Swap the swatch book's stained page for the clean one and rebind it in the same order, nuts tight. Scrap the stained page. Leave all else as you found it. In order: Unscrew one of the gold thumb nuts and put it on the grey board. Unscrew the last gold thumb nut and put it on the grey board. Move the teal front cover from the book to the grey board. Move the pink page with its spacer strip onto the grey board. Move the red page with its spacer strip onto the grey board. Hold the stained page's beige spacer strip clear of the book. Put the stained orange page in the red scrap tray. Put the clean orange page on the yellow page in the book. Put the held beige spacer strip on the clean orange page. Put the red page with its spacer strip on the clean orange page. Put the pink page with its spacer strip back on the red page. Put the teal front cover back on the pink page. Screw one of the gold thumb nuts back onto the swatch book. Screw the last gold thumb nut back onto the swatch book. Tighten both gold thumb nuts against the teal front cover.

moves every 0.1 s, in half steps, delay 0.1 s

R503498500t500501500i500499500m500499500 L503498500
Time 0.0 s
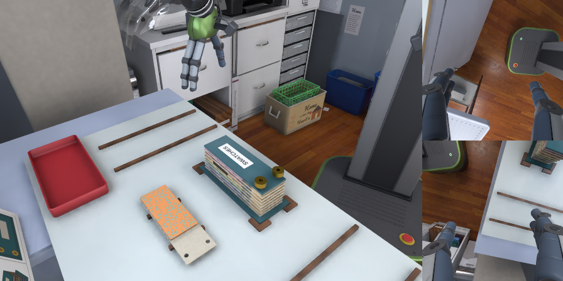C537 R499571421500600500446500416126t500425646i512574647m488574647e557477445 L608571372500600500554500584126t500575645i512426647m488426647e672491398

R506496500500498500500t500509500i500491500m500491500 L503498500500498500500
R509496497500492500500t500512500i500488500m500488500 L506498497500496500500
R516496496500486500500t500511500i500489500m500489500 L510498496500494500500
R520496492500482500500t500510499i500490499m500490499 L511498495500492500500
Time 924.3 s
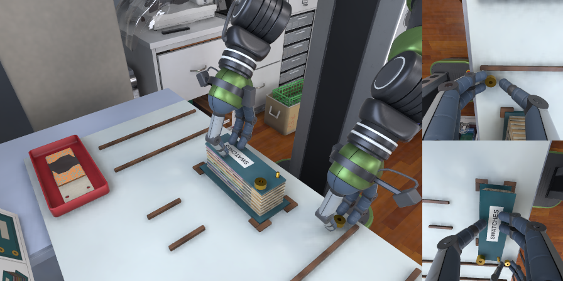C537 R510584365500600500569500572020t500481646i512518647m488518646e534495457 L555600333502600501414502449021t500520646i512481647m488481647e607501406

L501504501
L501502501
L501504501
hold
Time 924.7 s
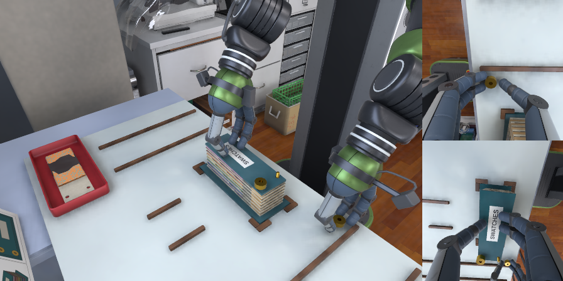C537 R510584365500600500569500572020t500481646i512518647m488518646e534495457 L555601333502600501414502449021t500520646i512482647m488481647e606501406

L501498501
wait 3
Li500499500
hold
Lt500496500i500504500m500505500
L500498503t500495500i500505500
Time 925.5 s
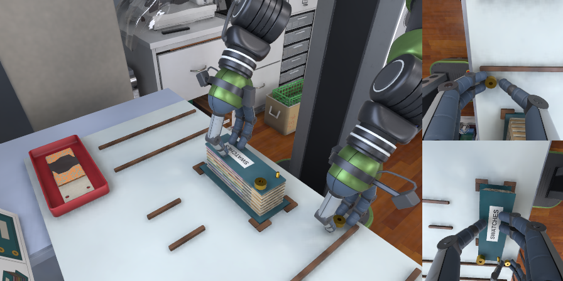C537 R510584365500600500569500572020t500481646i512518647m488518646e534495457 L555601333502600501414502449021t500520646i512482646m488481647e606501406

L501498504t500495500m500506500
Lt500498499i500501499m500502499
Lt500497498i500502499m500503498
Lm500502499
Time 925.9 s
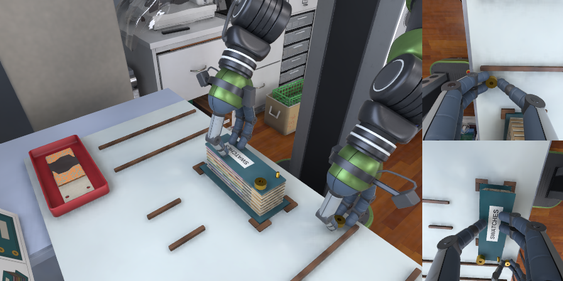C537 R510584365500600500569500572020t500481646i512518647m488518646e534495457 L555601333502600501414502449013t500516645i512485646m488485647e606501406

Lt500497499m500503499
Li500502500
hold
hold
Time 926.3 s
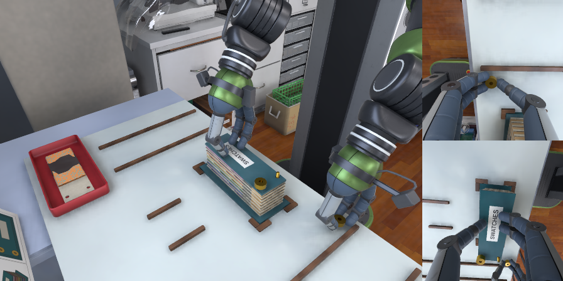C537 R510584365500600500569500572020t500481646i512518647m488518646e534495457 L555601333502600501414502449012t500515645i512486646m488486646e606501406

L500496503
L500492503
L501488501
L501486501
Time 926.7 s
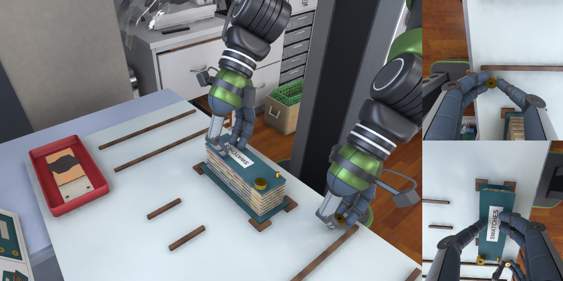C537 R510584365500600500569500572020t500481646i512518647m488518646e534495457 L555601333502600501414502449012t500515645i512486646m488486646e607501406

L501486501
L500488503
hold
hold
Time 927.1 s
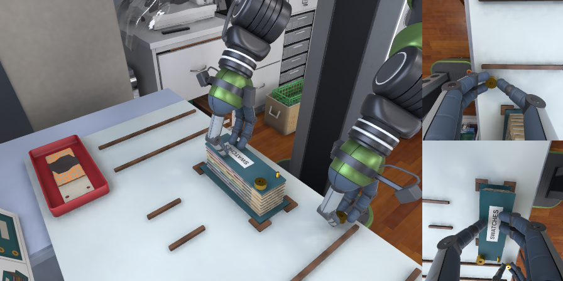C537 R510584365500600500569500572020t500481646i512518647m488518646e534495457 L555598333502600501414502449012t500515645i512486646m488486646e607501407

hold
L500492503
L500486503
L500480503
L500476503
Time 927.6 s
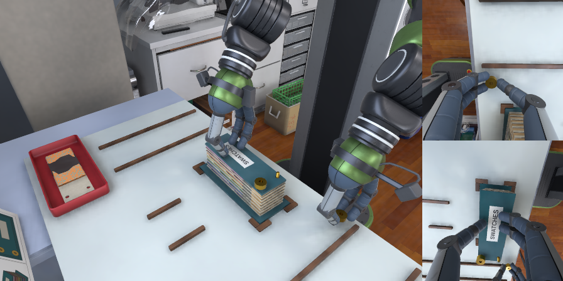C537 R510584365500600500569500572020t500481646i512518647m488518646e534495457 L555598333502600501414502449012t500515645i512486646m488486646e607501408

L497472503
L496468504
L494464506
L494460506
